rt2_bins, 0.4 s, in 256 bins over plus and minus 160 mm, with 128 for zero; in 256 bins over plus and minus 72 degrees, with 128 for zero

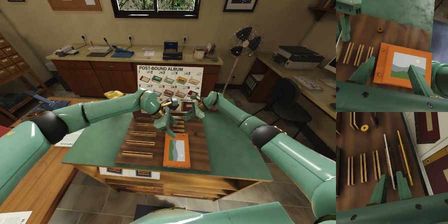R 585 -181 31, 13 64 -76, 98 -20 0, 20. L 440 -79 123, -12 -55 -83, -98 20 1, 70. Base. Head -7 46. Camera 124 -10 571, 69 -8 -72, -12 -99 0

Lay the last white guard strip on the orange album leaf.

0 129 128 128 128 128 128 255 129 128 128 128 128 128 151 128 128 128 128 128
